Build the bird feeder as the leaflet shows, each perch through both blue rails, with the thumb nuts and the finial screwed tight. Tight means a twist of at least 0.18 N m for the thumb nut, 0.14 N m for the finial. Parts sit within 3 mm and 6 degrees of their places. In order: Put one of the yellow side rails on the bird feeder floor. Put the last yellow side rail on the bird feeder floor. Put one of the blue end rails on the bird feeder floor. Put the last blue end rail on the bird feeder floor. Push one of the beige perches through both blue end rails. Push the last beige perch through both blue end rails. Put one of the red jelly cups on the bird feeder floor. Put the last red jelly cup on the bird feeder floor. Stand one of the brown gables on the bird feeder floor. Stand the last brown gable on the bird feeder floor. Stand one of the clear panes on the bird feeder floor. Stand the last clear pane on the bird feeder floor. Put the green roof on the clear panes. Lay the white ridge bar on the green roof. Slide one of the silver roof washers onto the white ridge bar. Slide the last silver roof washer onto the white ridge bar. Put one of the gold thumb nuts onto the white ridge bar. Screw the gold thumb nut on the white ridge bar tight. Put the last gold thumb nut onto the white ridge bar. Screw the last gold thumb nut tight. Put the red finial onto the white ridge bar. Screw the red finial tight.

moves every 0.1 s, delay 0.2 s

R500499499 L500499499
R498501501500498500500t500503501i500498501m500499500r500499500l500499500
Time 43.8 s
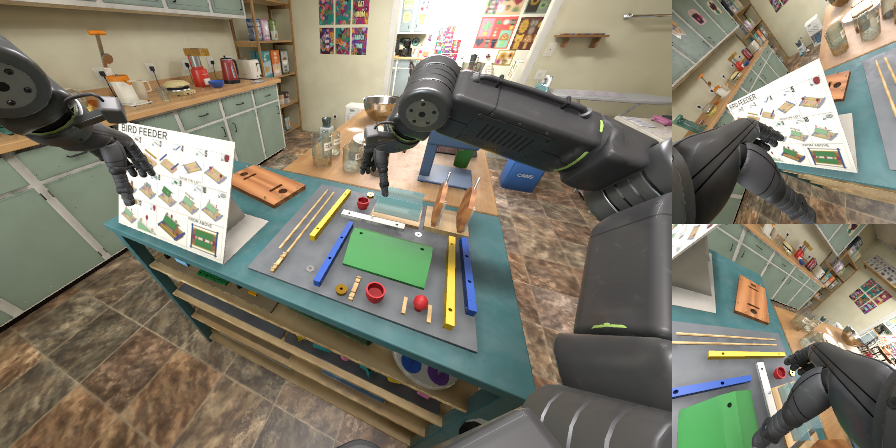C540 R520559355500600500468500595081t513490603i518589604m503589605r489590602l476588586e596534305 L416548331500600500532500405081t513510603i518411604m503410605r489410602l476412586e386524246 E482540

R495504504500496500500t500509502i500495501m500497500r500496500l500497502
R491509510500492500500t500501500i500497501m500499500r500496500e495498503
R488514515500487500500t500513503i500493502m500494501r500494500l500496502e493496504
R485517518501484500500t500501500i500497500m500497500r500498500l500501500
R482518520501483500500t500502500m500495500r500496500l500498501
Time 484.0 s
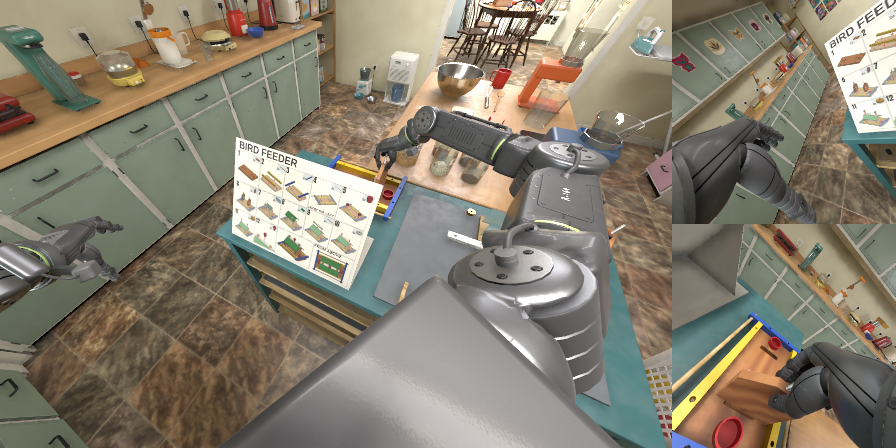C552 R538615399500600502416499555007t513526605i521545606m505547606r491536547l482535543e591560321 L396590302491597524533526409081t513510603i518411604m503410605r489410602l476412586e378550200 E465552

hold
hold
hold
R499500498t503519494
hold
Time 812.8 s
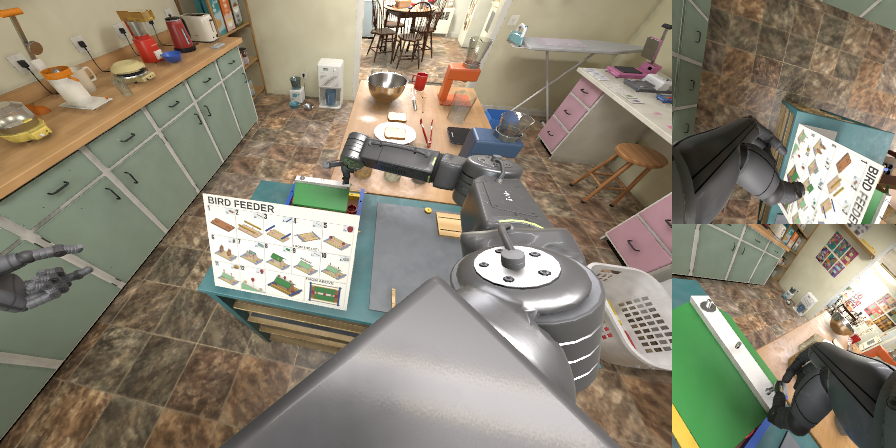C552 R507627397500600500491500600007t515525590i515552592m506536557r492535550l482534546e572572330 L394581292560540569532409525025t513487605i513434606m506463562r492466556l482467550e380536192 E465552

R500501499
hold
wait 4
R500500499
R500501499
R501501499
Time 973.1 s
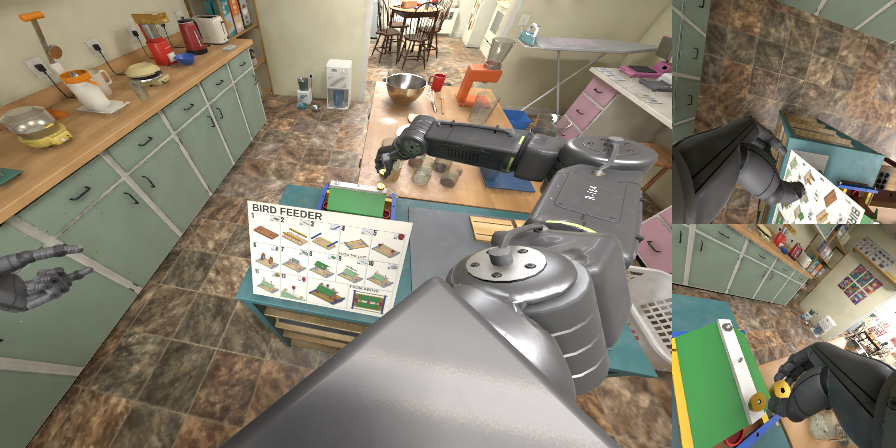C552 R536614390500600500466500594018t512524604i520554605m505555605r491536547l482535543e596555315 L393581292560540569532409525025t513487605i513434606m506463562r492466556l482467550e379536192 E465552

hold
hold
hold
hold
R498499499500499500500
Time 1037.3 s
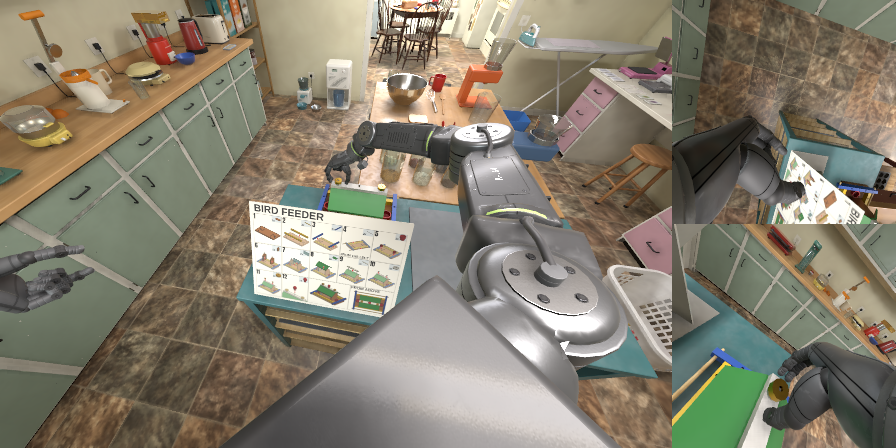C552 R502629397501600500402501522042t512512605i519566605m505566606r492534555l482532550e563561336 L394582292560540569532409525025t513487605i513434606m506463562r492466556l482467550e380536192 E465552

R500499498500491500500
R501499498
hold
hold
hold
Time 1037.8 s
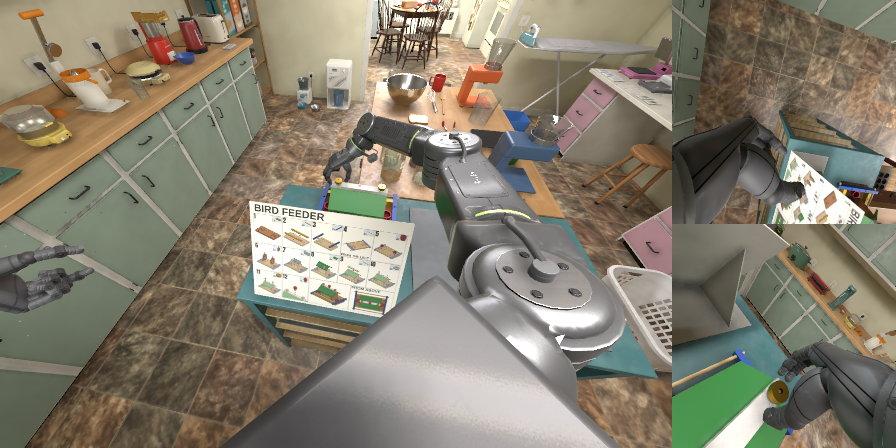C552 R501628397499600500401499489042t512512605i519566605m505566606r492534555l482532550e554565337 L394582292560540569532409525025t513487605i513434606m506463562r492466556l482467550e380536192 E465552

hold
Rt501504500i500497500m500496500
Rt501505500i500495500m500495500
Rt500505500m500495500
R501500499t500505500i500495500m500494500
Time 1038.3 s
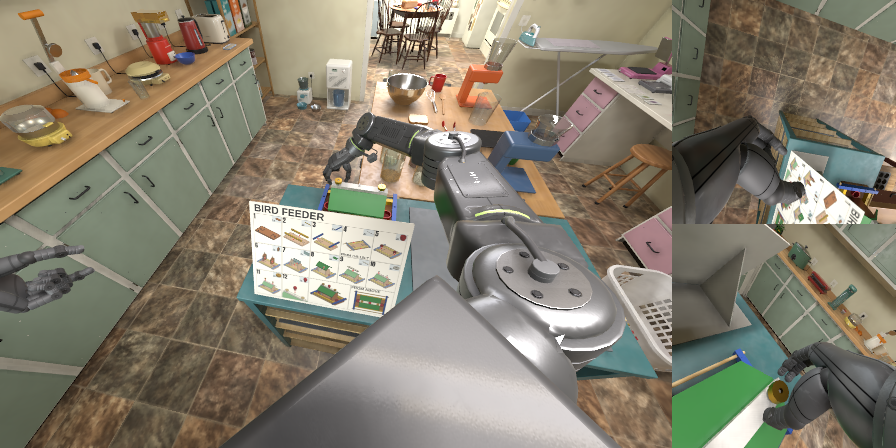C552 R501629397500600500401500489041t512512605i519566605m505566606r492534555l482532550e554565337 L394582292560540569532409525025t513487605i513434606m506463562r492466556l482467550e380536192 E465552

Rt500505500i500495500m500494500
Ri500495500m500494500
Rt500505500i500495500m500494500
Rt500505500i500495500m500494500
Rt500501500i500495500m500494500
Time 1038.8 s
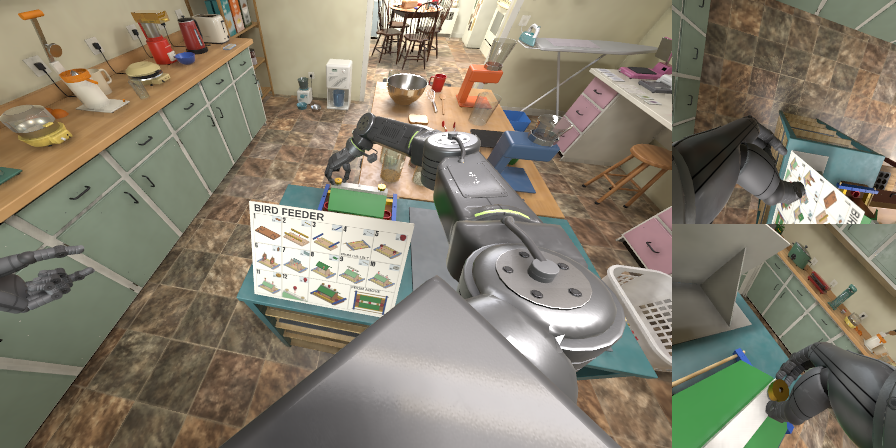C552 R502629397500600500401500489025t513520605i519558605m505557606r492534555l482532550e554565337 L394582292560540569532409525025t513487605i513434606m506463562r492466556l482467550e380536192 E465552

Ri500495500m500499500
Rt500506498i500498499m500497498
Rt501513496i500497498m500495497r500500498l500501499
R501499498t501519495i499495498m500492497l500500498
Ri499494498m500492497r500500497l501500498
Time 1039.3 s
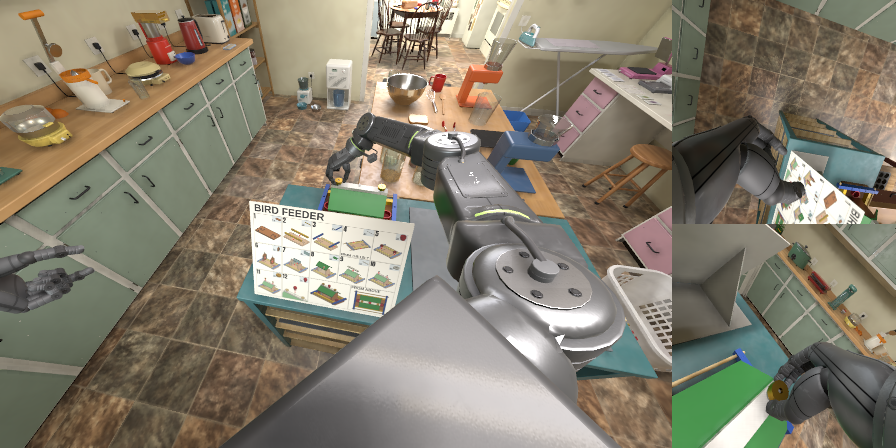C552 R502629397500600500401500489020t513520605i520553606m505553606r492534555l482532550e554565337 L394582292560540569532409525025t513487605i513434606m506463562r492466556l482467550e380536192 E465552

Rt501516496l501500498
Ri499493498r500500498l501500498
Rr500500498l500500498
hold
Rr500500498l500500498
hold
Rr500500498l500501498
hold
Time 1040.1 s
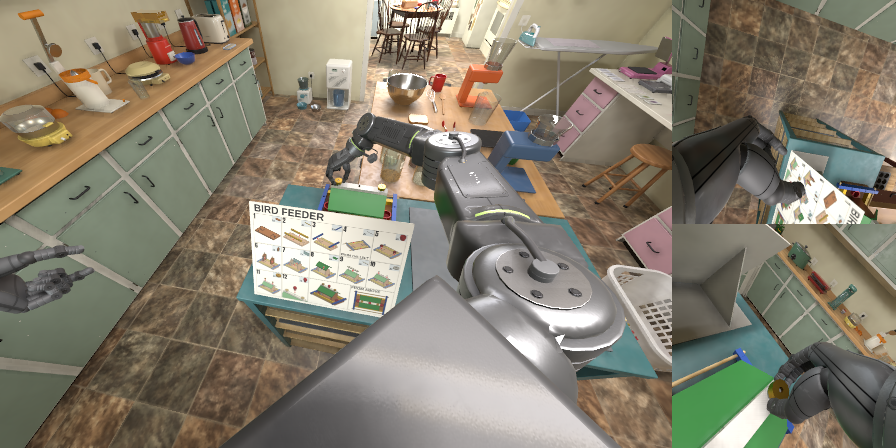C552 R502629397500600500401500489019t513522604i520553605m505553606r492534550l483533545e554565337 L394582292560540569532409525025t513487605i513434606m506463562r492466556l482467550e380536192 E465552

hold
Rr499501499l500501499
hold
R500498497
hold
Rr500501499l500501499
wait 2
R500499499500511500500
R500498499500523500500
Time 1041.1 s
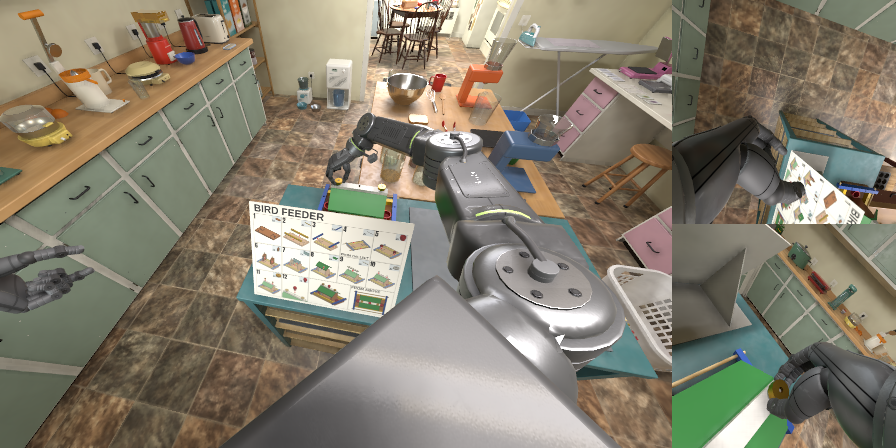C552 R502629397500600500401500489019t513522604i520553605m505553606r491535547l482535543e555565337 L394582292560540569532409525025t513487605i513434606m506463562r492466556l482467550e380536192 E465552

R501498499500531500500e529488495
R501498498500531500500t502514496i499495498r500501499
R501498498500522500500t502516495i499494498m499491496
hold
Rt502514497i499496499m499492497
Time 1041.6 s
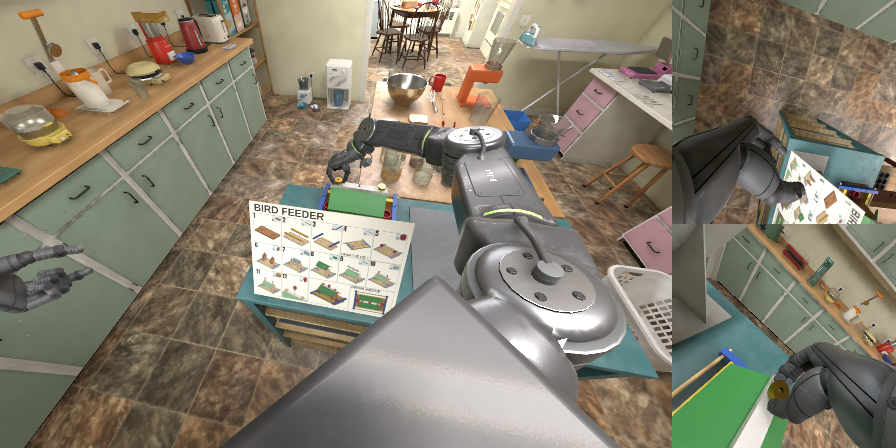C552 R502628397500600500402501520018t512522604i520553605m506553606r491536547l482535542e563561336 L394581292560540569532409525025t513487605i513434606m506463562r492466556l482467550e380536192 E465552

Rt502511497i499497499m500493497
hold
R500498498500502500500
R500498498500511500500i500496499
R500498498501522500500
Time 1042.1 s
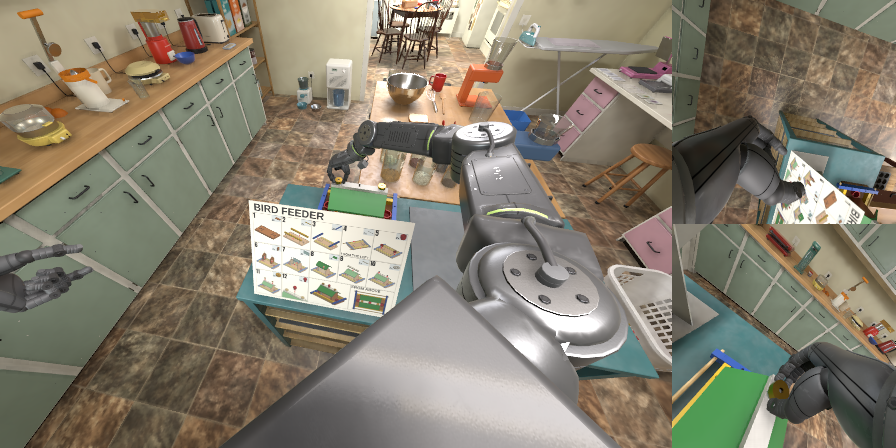C552 R502628397500600500405500530019t513522604i519553605m505553606r492536547l482535542e566560335 L394581292560540569532409525025t513487605i513434606m506463562r492466556l482467550e380536192 E465552

R500498498501530500500
R500498498501531501500
R499498498500522501500t501514497i499495499m500492497
Rt502515496i499494498m500491496
hold
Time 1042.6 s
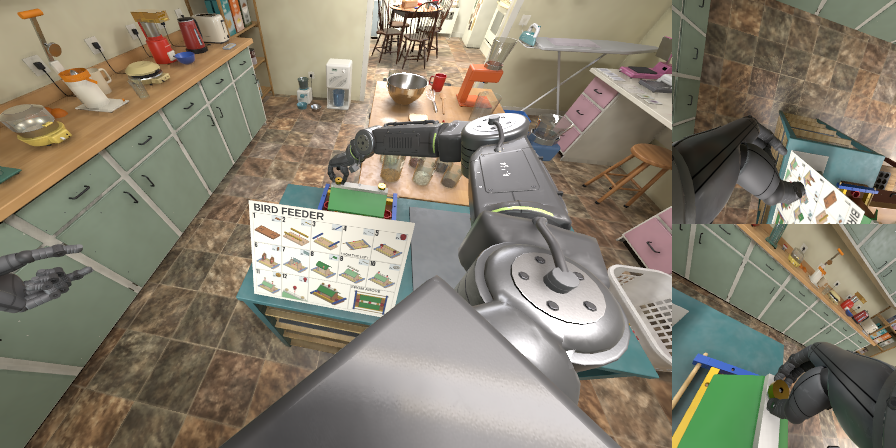C552 R502628397501600500418500558019t513522604i520553605m505553606r492536547l482535542e569555334 L394581292560540569532409525025t513487605i513434606m506463562r492466556l482467550e380536192 E465552

Rt502511497i499497499m499493497
hold
R500498498500502500500
R501499498500511500500t502512497e496492502
R501499498500522500500
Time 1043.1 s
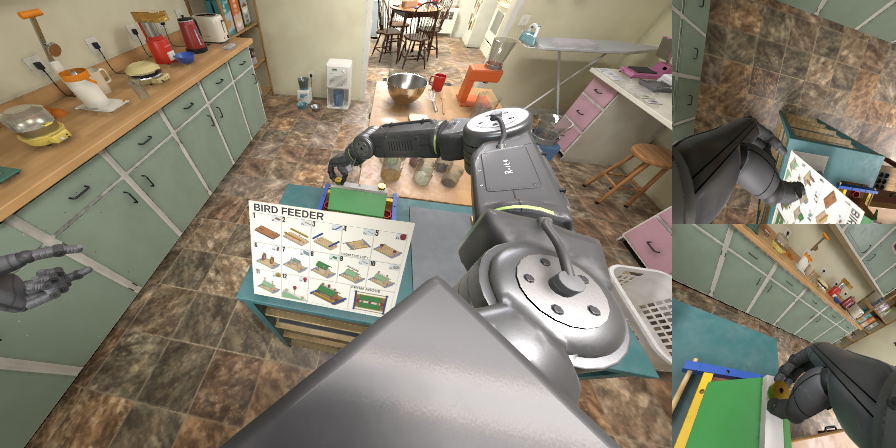C552 R501628397500600500424500565019t513522605i520553605m505553606r492536547l482535542e569554334 L394581292560540569532409525025t513487605i513434606m506463562r492466556l482467550e380536192 E465552

R501498498500530500500
R500499499500531500500t502513497i499495499
R500499499501522500500t502514496m500492496
Rt502516495i499494498m500491496
R500499499
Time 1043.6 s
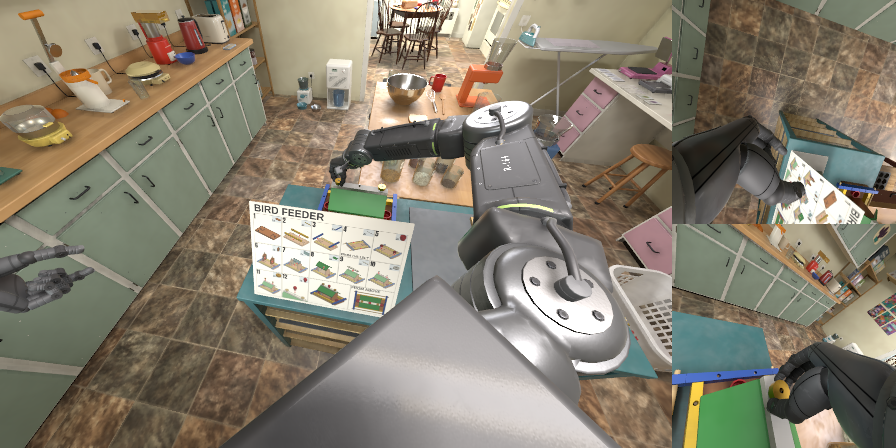C552 R502629397500600499448501585018t513522604i520553605m505553606r492536547l482535542e568552335 L394582292560540569532409525025t513487605i513434606m506463562r492466556l482467550e380536192 E465552

R500498499500501500500t501511498i500496499m500493498
hold
R500498498500502500500m500493497
R500499498500512500500t501511497
R500499498500522500500
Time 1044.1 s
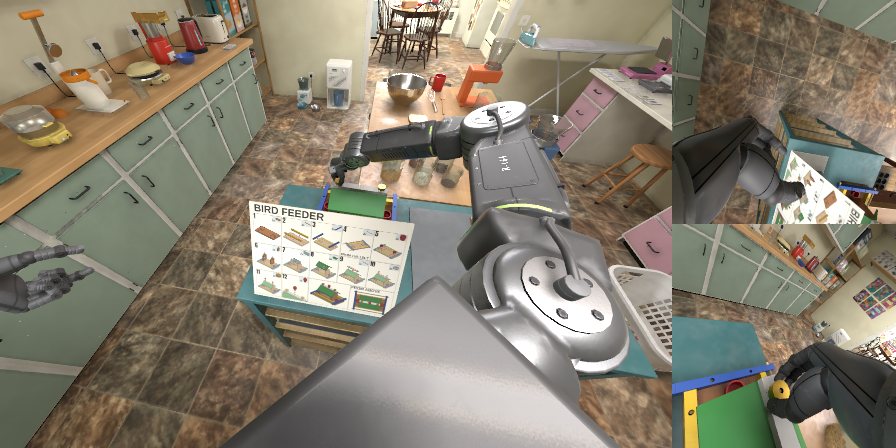C552 R501629397500600500456500590018t513522605i520553605m505553606r492536547l482535542e567552335 L394582292560540569532409525025t513487605i513434606m506463562r492466556l482467550e380536192 E465552

R500499498500530500500
R500499498500531500500t502512497m500492497
R500499498501522500500t502514496i499495498m500491496e485500505
Rt502515496i499494498m500490496
hold
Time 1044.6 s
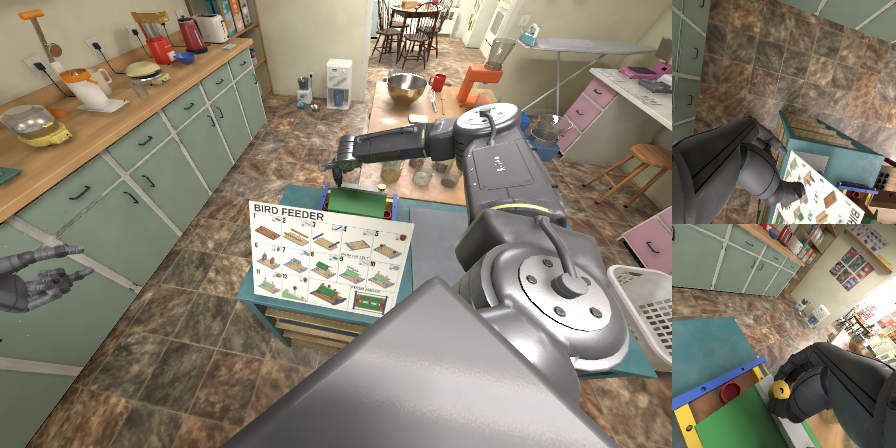C552 R502629397500600500486500599018t512523605i520553605m505554606r492536547l482535542e564553336 L394582292560540569532409525025t513487605i513434606m506463562r492466556l482467550e380536192 E465552

R500499498500501499500
Rt503515496
Rt503514496i499495499m499491496
R500499499500502500500t503515496m499490496
R500499499500511500500
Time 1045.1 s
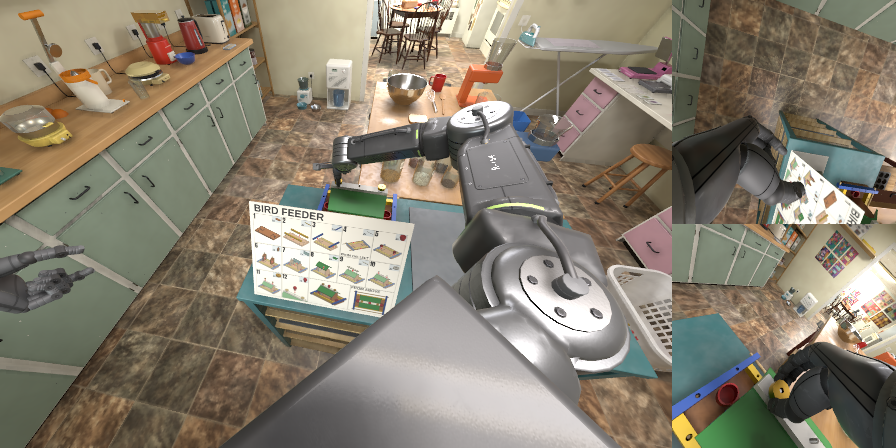C552 R501629397500600500496500600018t512523605i520553605m506554606r492536547l482535542e562553337 L394582292560540569532409525025t513487605i513434606m506463562r492466556l482467550e380536192 E465552

R500499499500522500500t502513497m499491497
R500499499500530500500t502511497i499496499m500492497
R500499499500531500500t502513496i499495498m500491496
R500499499500522500500t502514496i499494498
Rt502515496m499490496
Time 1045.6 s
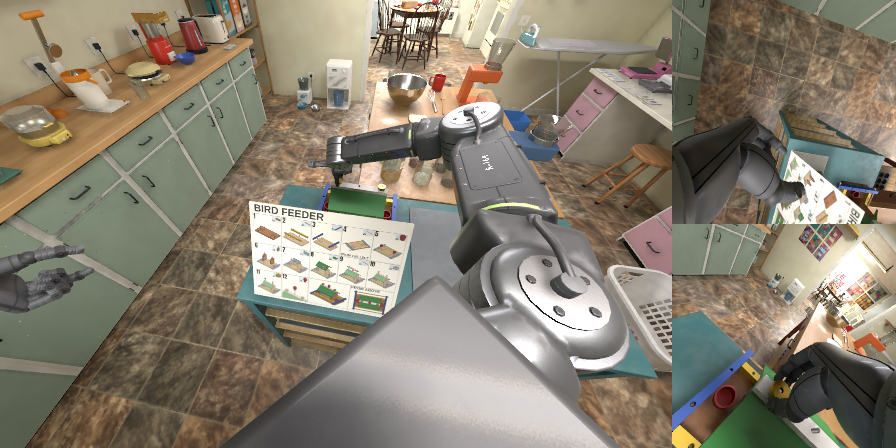C552 R501629397500600500517500599018t513523605i520553605m505554606r492536547l482535542e558554338 L394582292560540569532409525025t513487605i513434606m506463562r492466556l482467550e380536192 E465552

R500499498500504500500
Rt502513497i499495499m499492497
Rt502510497i499497499m500493497
R500499499500502500500i499496499
R501499499500511500500t501510497e488499502
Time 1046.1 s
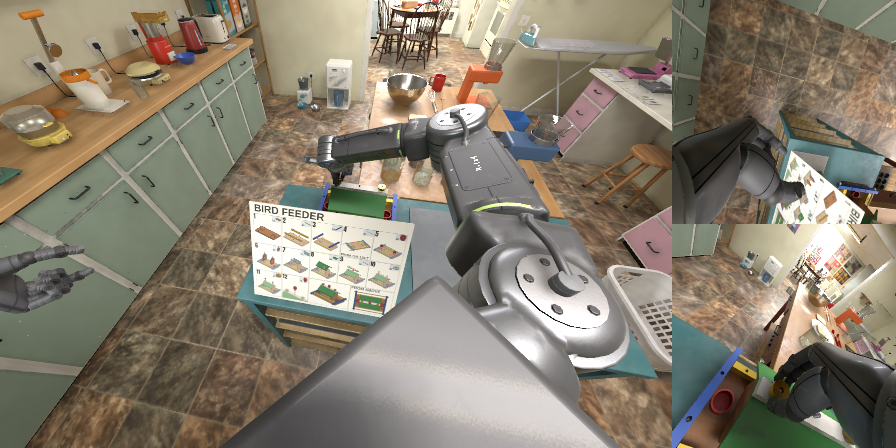C552 R501629397500600500536500593018t513523605i520553605m505554606r492536547l482535542e554555339 L394582292560540569532409525025t513487605i513434606m506463562r492466556l482467550e380536192 E465552

R501499499500522500500e476497504
R501499499500530500500t501512497m500492497e468495504
R500499499500531500500t501514496i499494498m500491496e465494503
R500499499500522499500t501515496
R501498499500512499500
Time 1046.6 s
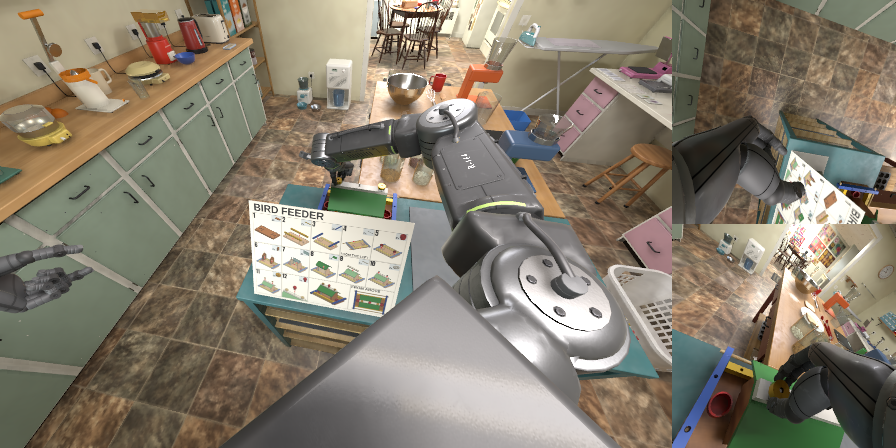C552 R502628397500600500555500584018t514523604i520553605m505554605r492536547l482535542e548553340 L394581292560540569532409525025t513487605i513434606m506463562r492466556l482467550e380536192 E465552

R501498499m499490496
Rt502512497i499495499m499491497
R501499499t502510497i499496499m500492497
Rt501508498i499497499m500494498
Rt500503499i500499499m500498499
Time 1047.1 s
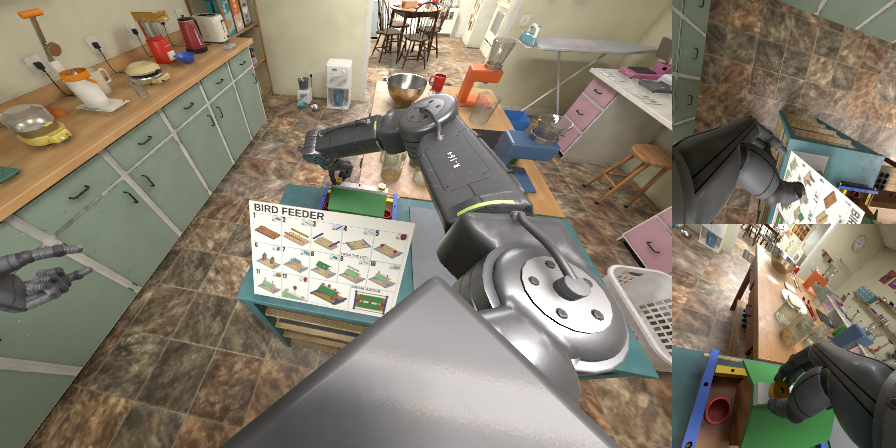C552 R502628397500600499571500571018t513523604i520553605m505554605r492536547l482535542e542552340 L394581292560540569532409525025t513487605i513434606m506463562r492466556l482467550e380536192 E465552

Rt499500500i500501500m500501500
Rt500499500i500501500m500502500
Rt500498500i500502500m500502500
Rt500498500i500502500m500502500
Rt500495500i500506500m500506500r500499501l500499501
Rt500491500i500511500m500511499l501498502
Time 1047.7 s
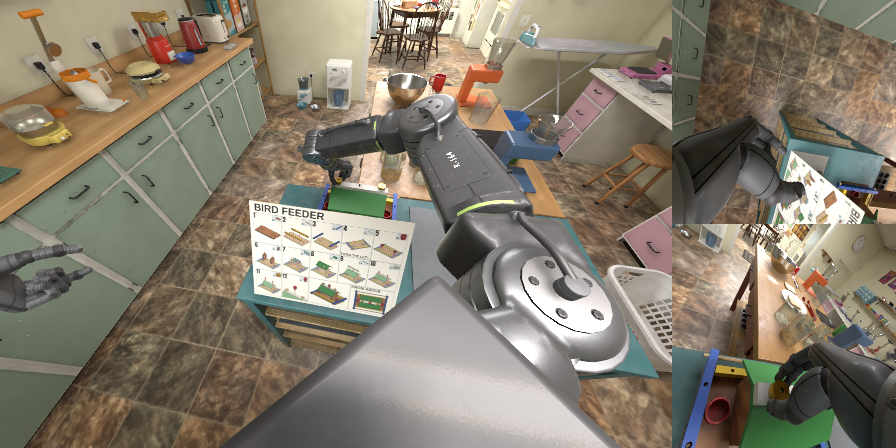C552 R502628397500600500571500571023t513520604i520555605m505556606r492536547l482535542e542552340 L394581292560540569532409525025t513487605i513434606m506463562r492466556l482467550e380536192 E465552

Rt500493500r500499504l500499503
Rm500506500r500499503l501498504
Rr500499506l500499505
hold
R501499499501498500500r500499504l500500503
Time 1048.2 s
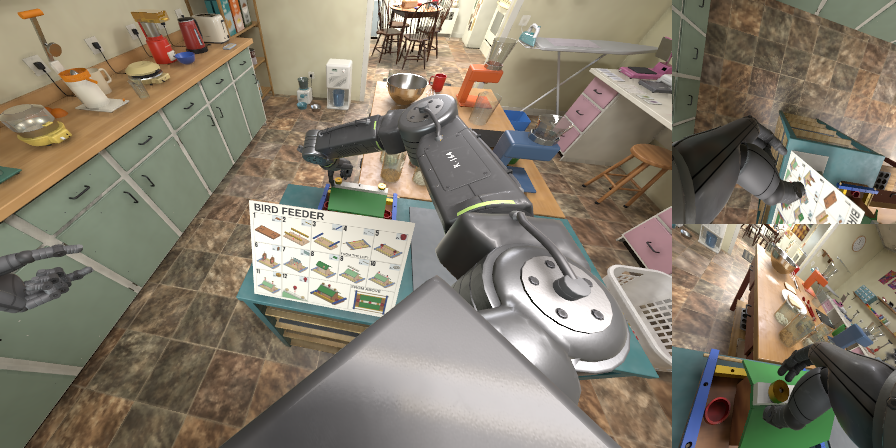C552 R502628397500600500571500571041t513513604i520566605m505567605r492535550l482533546e542552340 L394581292560540569532409525025t513487605i513434606m506463562r492466556l482467550e380536192 E465552

R501499499501490500500r500500502
R501498499500479500500
R501498499500465501500r500500501e527492499
R501499499500453501500
R501499498500446501500
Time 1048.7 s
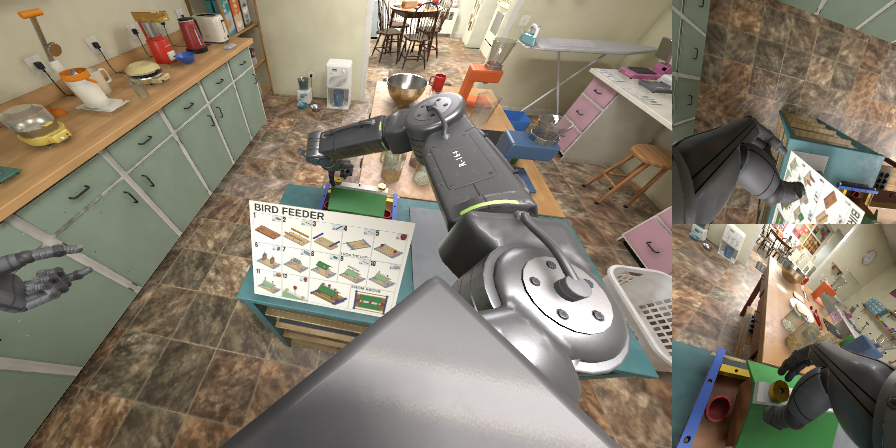C552 R502628397501600500558500581042t513512604i520566605m505567606r492534555l482533550e545551340 L394581292560540569532409525025t513487605i513434606m506463562r492466556l482467550e380536192 E465552

R501500498500443500500e542503492
R501499498500443500500
R501499498500443501500
R501498498500447501500
R501499499500452501500e513505495
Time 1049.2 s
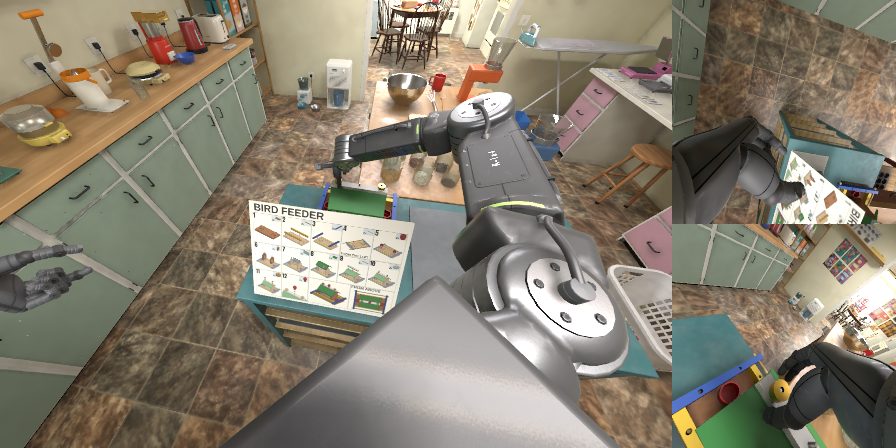C552 R501628397501600500480501598042t513512604i520566605m505567606r492534556l482533550e561550337 L394581292560540569532409525025t513487605i513434606m506463562r492466556l482467550e380536192 E465552

R501498500500455501500
R501498501500456501500
R501498501500456502500
R501499499500452502500
R500499498500448502500
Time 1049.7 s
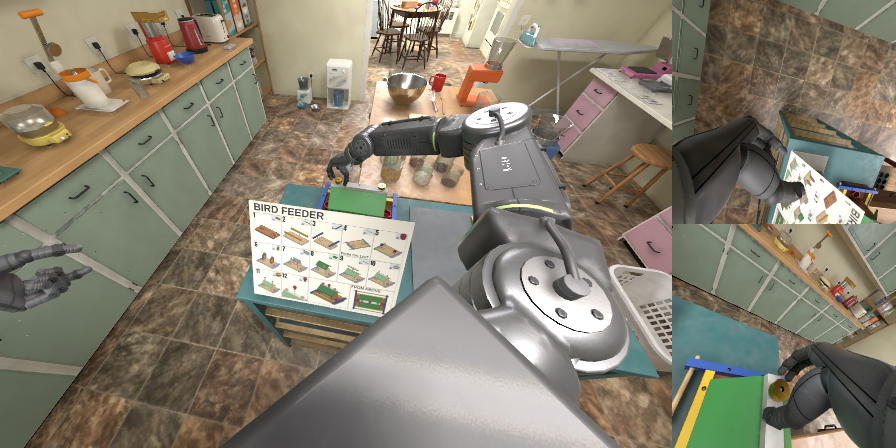C552 R502628397502600500420502560042t513512604i520566605m505567606r492534556l482533550e568552335 L394581292560540569532409525025t513487605i513434606m506463562r492466556l482467550e380535192 E465552

R500499498500452502500
R499499498500461502500
R499499498500475501500
hold
hold
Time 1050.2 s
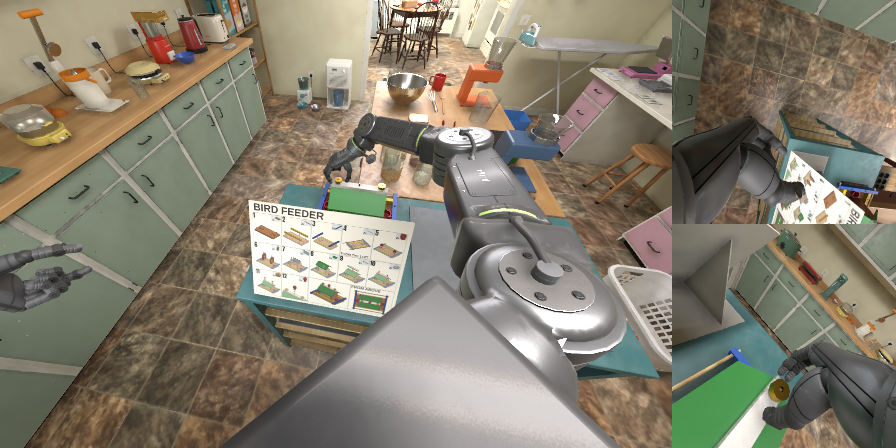C552 R502628397500600500400500496042t513512604i520566605m505567606r492534556l482533550e558563337 L394581292560540569532409525025t513487605i513434606m506463562r492466556l482467550e380535192 E465552

hold
hold
hold
hold
hold
hold
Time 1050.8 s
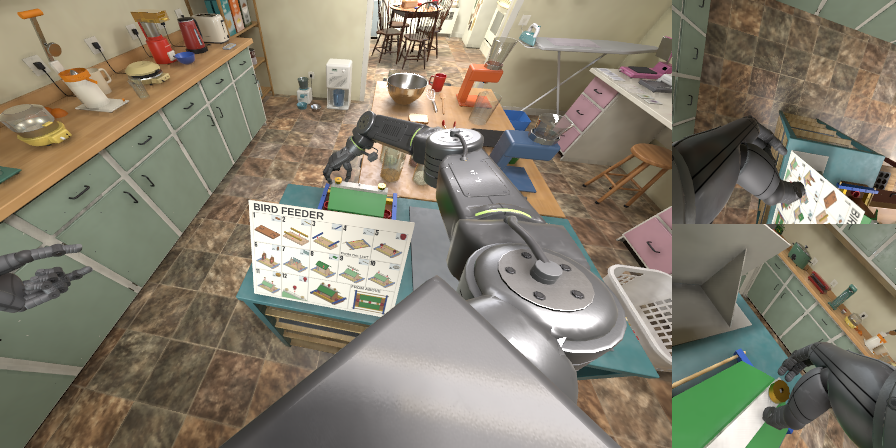C552 R502628397500600500401500489042t513512604i520566605m505567606r492534556l482533550e555564337 L394581292560540569532409525025t513487605i513434606m506463562r492466556l482467550e380535192 E465552

R501500499
R502500500
hold
hold
hold
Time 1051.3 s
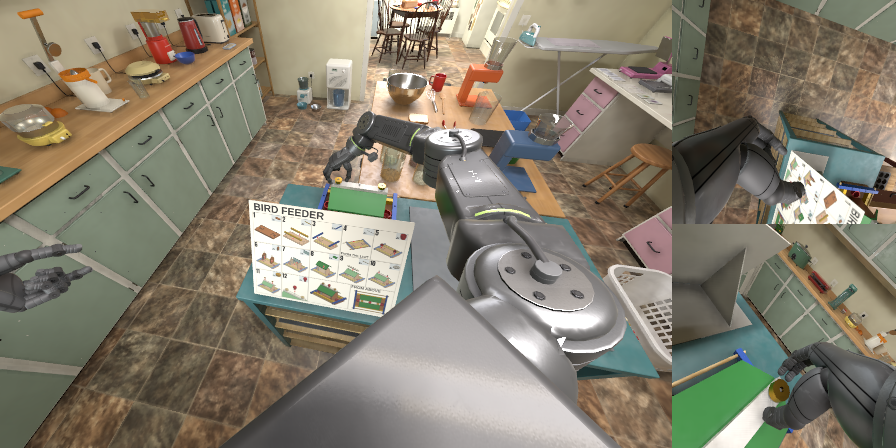C552 R502628397500600500401500489042t513512604i520566605m505567606r492534556l482533550e554564337 L394581292560540569532409525025t513487605i513434606m506463562r492466556l482467550e380535192 E465552

Rt500502500i500499500m500498499
Rt500505500i500495500m500494499
Rm500495500
Rt500505500i500495500m500496500
Rt500504500i500496500m500496500
R500499498t500504500i500496500m500495500
Rt500504500i500496500
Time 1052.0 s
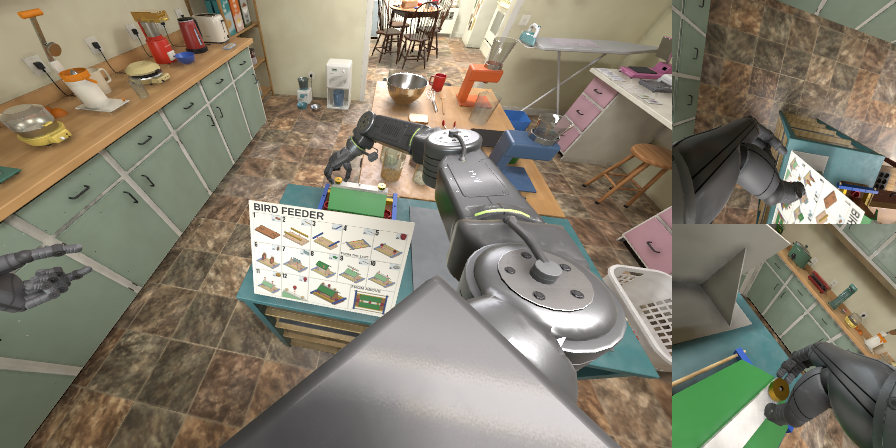C552 R502628397500600500401500489033t513517604i520562605m505562605r492534556l482533550e554564337 L394581292560540569532409525025t513487605i513434606m506463562r492466556l482467550e380535192 E465552

Rt500504500i500496500m500496500
Rt499504500i500496500m500495500
Rt499504500i500496500m500495500
Rt499500500i500498500m501500500
Rt500505499m500498499r500500499
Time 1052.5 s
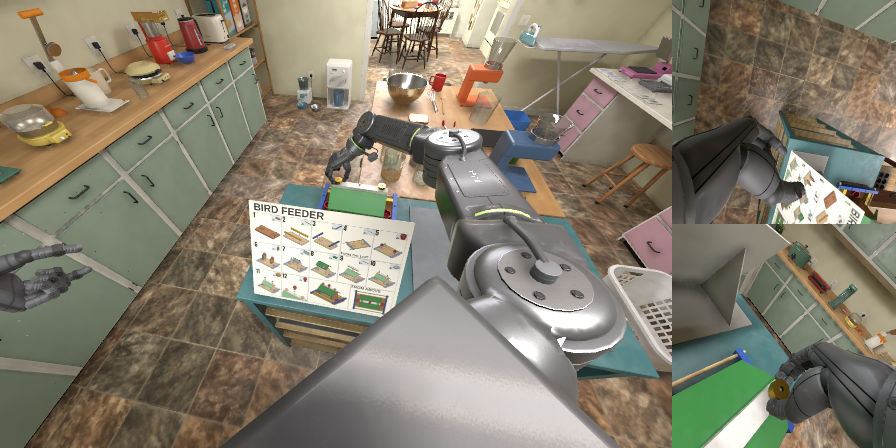C552 R502628397500600500401500489022t513522605i520556605m505556605r492534556l482533550e554564337 L394581292560540569532409525025t513487605i513434606m506463562r492466556l482467550e380535192 E465552

Rt501511497i499496499m500496498r500500498l500500498
Rt502516495i499494498m499493497r500500497l501500498
hold
Rt501515496i499492498m500492497r500500498l501500498
Rt500513497i499493499m500493498r500500498
Rt500510498i499495499m500494499r500500498l500500498
Rr500500498l500500498
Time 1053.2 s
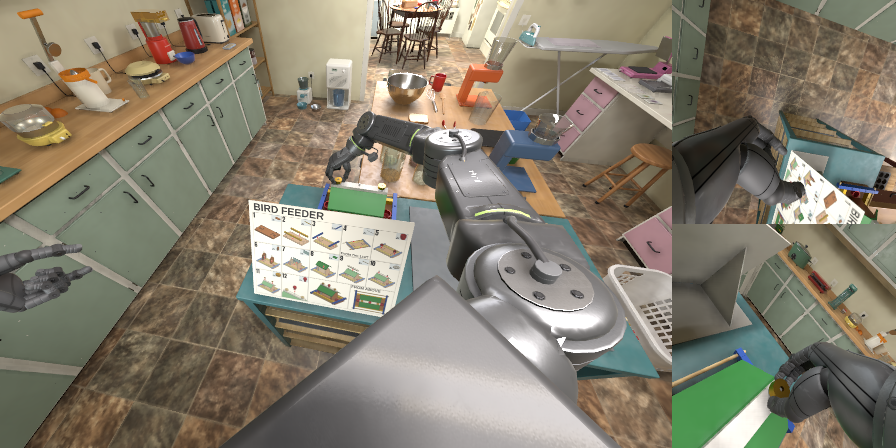C552 R502628397500600500401500489018t513524604i520555605m505555605r492534552l483533547e554564337 L394581292560540569532409525025t513487605i513434606m506463562r492466556l482467550e380535192 E465552

R501499499500509500500t500511497m500495498r500500498
R501500499500520500500r500500498l500500498
R501499498500529500500
R501499498501532500500
R500499498501524501500t501513496i499494498m500493497r500501499l500501499
R500499499500513501500t502514496m500492497
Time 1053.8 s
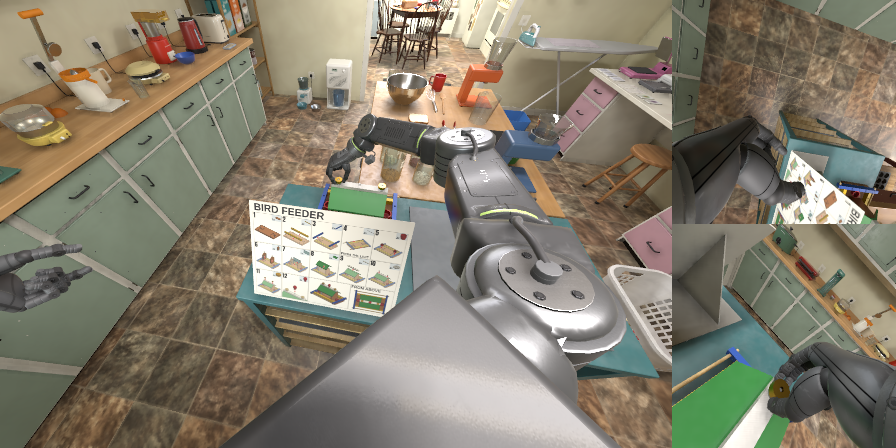C552 R502628397501600500400501509019t513523605i520554605m505555605r492533549l482533544e561563336 L394581292560540569532409525025t513487605i513434606m506463562r492466556l482467550e380535192 E465552

Rt502513496
Rt502511497i500496499m499494498r499501499l500501500
hold
hold
R500499499500509500500t502511497r500501499l500501499e502493499
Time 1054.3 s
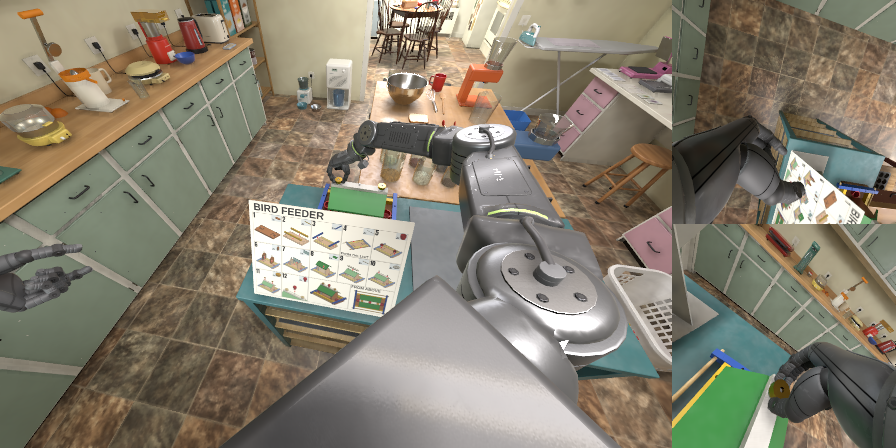C552 R502628397500600500405500530019t512523604i520554605m505555605r492535548l482534543e566561335 L394581292560540569532409525025t513487605i513434606m506463562r492466556l482467550e380535192 E465552

R500499499500520500500
R500499499501529500500
R500499498501532500500
R500499498501524501500t502513497i499495499m500493498
R500499499500513501500t502515496i499494498m500493497
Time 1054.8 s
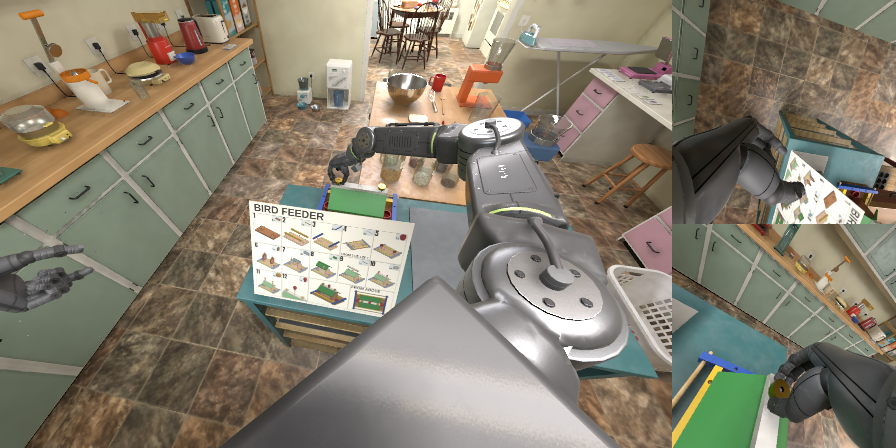C552 R502629397501600500415501552018t513523604i520554605m505555605r492536547l482535542e568558335 L394582292560540569532409525025t513487605i513434606m506463562r492466556l482467550e380536192 E465552

Rt502513496
Rt502511497i499496499m500494498
Rm500495498
R500499499500501500500
R500499499500509500500
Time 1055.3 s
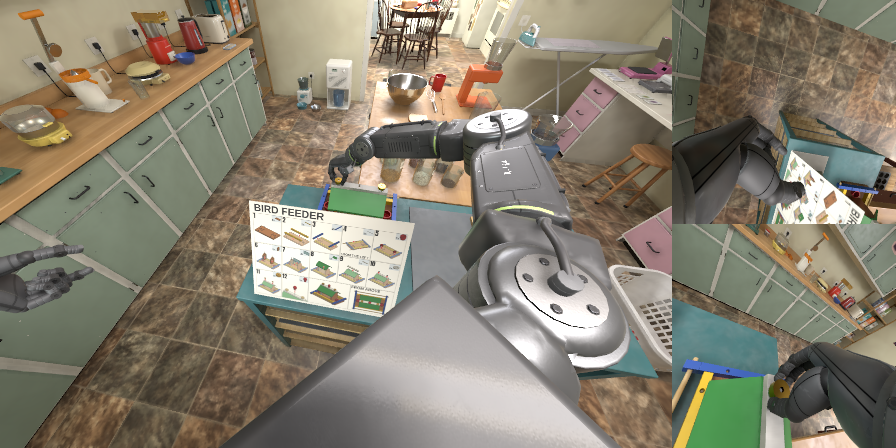C552 R502629397500600500424500565018t513523604i520554605m505555605r492536547l482535542e569555335 L394582292560540569532409525025t513487605i513434606m506463562r492466556l482467550e380536192 E465552

R500499499500520500500e495491503
R500499498500529500500
R500499499500532500500
R500499499500524500500t502513496i499495498m500493497
R500499499501513500500t502514496i499494498m500492497
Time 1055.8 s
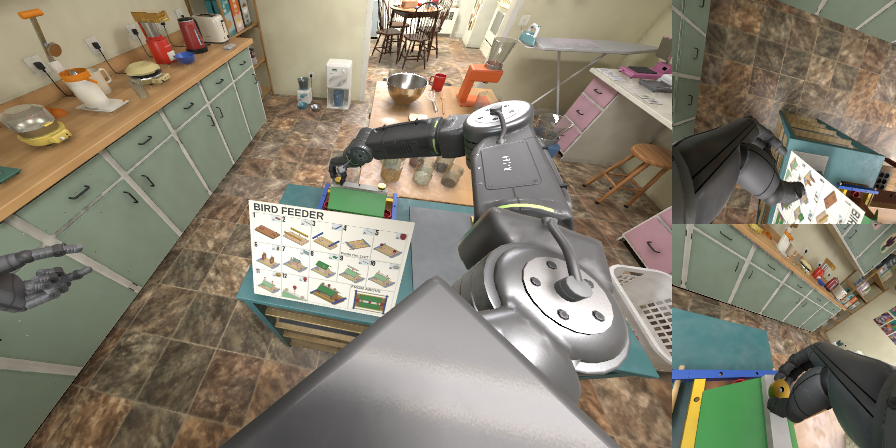C552 R502628397500600500442500582018t513523604i520554605m505555605r492536547l482535542e568552335 L394581292560540569532409525025t513487605i513434606m506463562r492466556l482467550e380535192 E465552

Rt502513496
Rt502510497i499496499m499494498
hold
R500499499500501500500
R501499499500510500500m500495498
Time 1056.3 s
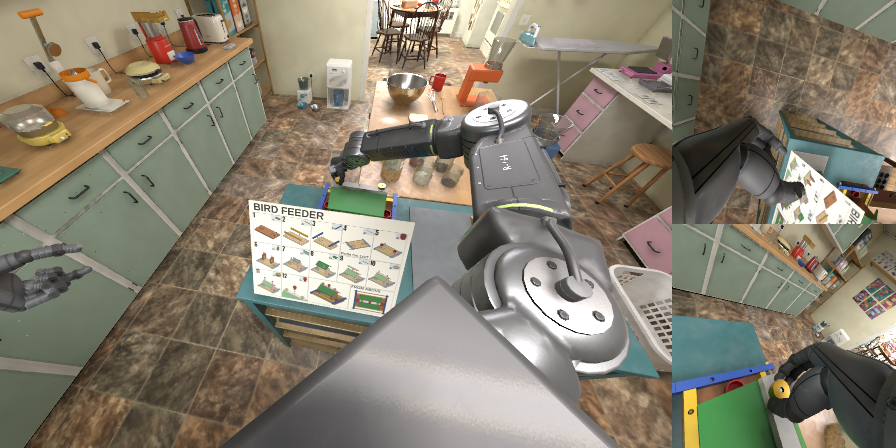C552 R502628397500600500456500590018t513523604i520554605m505555605r492536547l482535542e567552335 L394581292560540569532409525025t513487605i513434606m506463562r492466556l482467550e380535192 E465552

R501499499500521500500
R500499499500529500500e485500505
R500499500500531500500
R500499500500524500500
R500499499t501513497i499495499m500494498
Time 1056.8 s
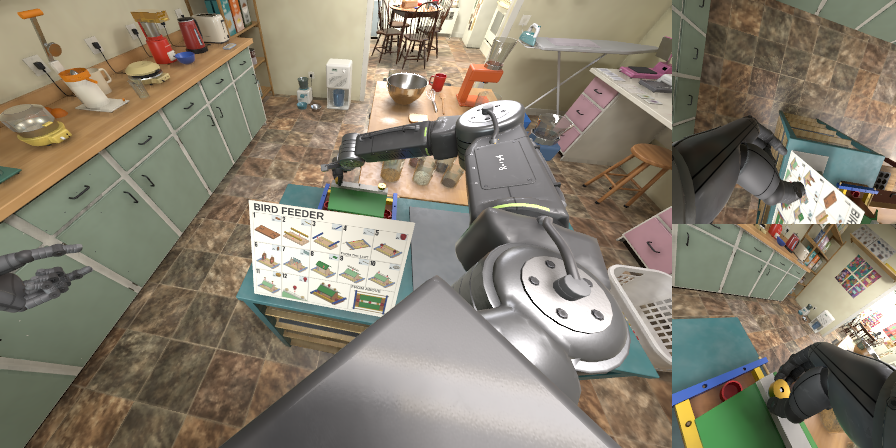C552 R502628397500600500480500598018t513523604i520554605m505555605r492536547l482535542e565552336 L394581292560540569532409525025t513487605i513434606m506463562r492466556l482467550e380536192 E465552

Rt501515496i499494498m500493498
Rt501511498i499496499m500495499
hold
Rm500494498
R500499499500502500500
R500500499500512500500
